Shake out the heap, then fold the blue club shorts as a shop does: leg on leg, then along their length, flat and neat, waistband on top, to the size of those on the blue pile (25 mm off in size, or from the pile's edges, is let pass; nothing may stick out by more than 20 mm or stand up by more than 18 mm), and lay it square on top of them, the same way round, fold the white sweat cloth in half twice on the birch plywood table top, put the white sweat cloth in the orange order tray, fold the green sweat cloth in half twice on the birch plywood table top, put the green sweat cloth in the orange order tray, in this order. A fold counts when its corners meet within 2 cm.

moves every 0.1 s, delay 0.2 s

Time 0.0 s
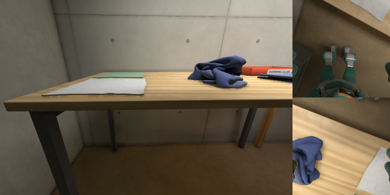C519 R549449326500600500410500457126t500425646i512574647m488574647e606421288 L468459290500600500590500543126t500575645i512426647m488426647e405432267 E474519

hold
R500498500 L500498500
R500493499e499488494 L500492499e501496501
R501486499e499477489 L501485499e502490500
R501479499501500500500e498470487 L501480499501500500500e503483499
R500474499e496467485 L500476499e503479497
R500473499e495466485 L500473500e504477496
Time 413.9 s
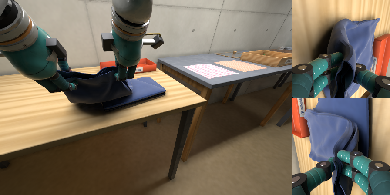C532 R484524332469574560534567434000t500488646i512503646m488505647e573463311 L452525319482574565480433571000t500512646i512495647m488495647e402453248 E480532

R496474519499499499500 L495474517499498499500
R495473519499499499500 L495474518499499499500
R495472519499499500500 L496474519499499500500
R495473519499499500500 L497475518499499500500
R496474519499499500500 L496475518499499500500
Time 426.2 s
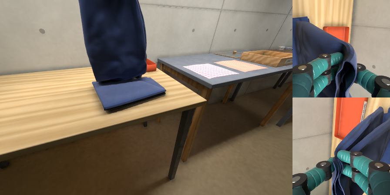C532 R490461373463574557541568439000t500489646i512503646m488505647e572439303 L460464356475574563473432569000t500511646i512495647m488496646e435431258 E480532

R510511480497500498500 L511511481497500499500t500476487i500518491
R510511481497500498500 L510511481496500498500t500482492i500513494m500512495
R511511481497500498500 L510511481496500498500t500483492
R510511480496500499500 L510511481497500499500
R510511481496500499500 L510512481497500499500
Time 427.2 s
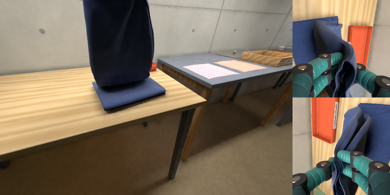C532 R501474352468582548545558432000t500489646i512503646m488505647e589440300 L472478336478581554470442576000t500511646i512495647m488495647e428430255 E480532

R508509485e508497496 L508509486497500499500
R506507488498500499500 L506508489
R504505492t500532480 L504505492498500499500
L502502496
R501500499
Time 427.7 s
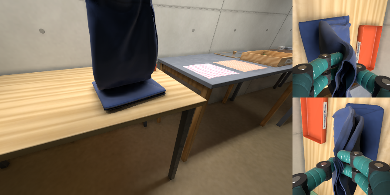C532 R507478348469584545547555431000t500489646i512503646m488505647e596439302 L477481332480584550468446578000t500511646i512495647m488495647e430429257 E480532

hold
hold
hold
hold
hold
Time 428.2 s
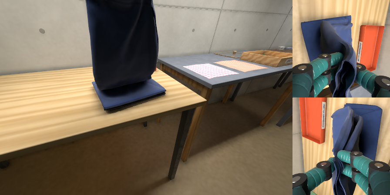C532 R505478345470584545546555430000t500489646i512503646m488505647e594440298 L475481329480584550469446578000t500511646i512495647m488495647e427430255 E480532

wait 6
R502503496499500499500 L502502497
R504506493 L503505493499500500500
R506508490498500499500 L505508489498500499500
R507510487498500499500 L506510486498500499500
R508512485498500498500 L507512485497500499500
R509514484497500498500 L508512484497500499500
R509514484497500498500 L509513483497500499500
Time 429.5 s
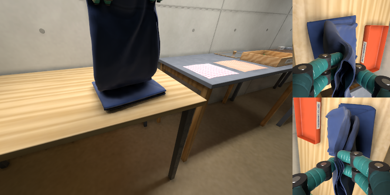C532 R508483339472586543548551429000t500489646i512503646m488505647e597441297 L478486323481586547469449580000t500511646i512495647m488495647e426431255 E480532

R509514484497500498500 L508513483497500499500
R508514484497500498500 L508513483497500499500
R508514485497500498500 L508514483497500499500e502501501
R508514485497500498500 L508514484496500499500
R509514484497500498500m500475485 L508513485497500499500
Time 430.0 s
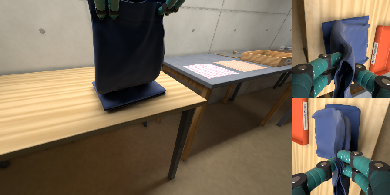C532 R515490334475589539550546427000t500489646i512503646m488505647e604442299 L485492318482588543467453582000t500511646i512495647m488495647e429432258 E480532

R509514484497500498500 L508515485497500499500
R509514484497500498500 L509514484497500499500
R508514484 L509514484497500499500
R508514484498500499500 L509515485
R509514484 L508515485499500499500
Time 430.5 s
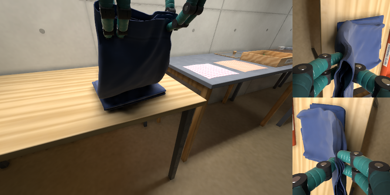C532 R517498323478591534550541424000t500489646i512503646m488505647e605444294 L486501307484591538467459585000t500511646i512495647m488495647e427435257 E480532

R509515484 L508514484499500499500
R508515484499500499500e507500496 L508514484
R508515484 L508515484499500500500
R508514484 L508515484e507503503
R508514484499500500500 L508514485499500500500e508502503
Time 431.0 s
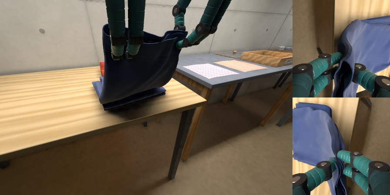C532 R522508313479592533551539423000t500489646i512503646m488505647e608446291 L491510297485592537467461586000t500511646i512495647m488495647e429438259 E480532

R508513486 L508513486499500499500
R507513488499500499500 L507513488
R505509491 L505508491499500500500
R503506494 L503506494
hold
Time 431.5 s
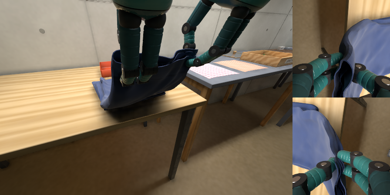C532 R528513310480593531552537423000t500489646i512503646m488505647e614447294 L498516294486592535466462586000t500511646i512495647m488495647e436439263 E480532

R501501499499500500500 L500501499
hold
hold
hold
hold
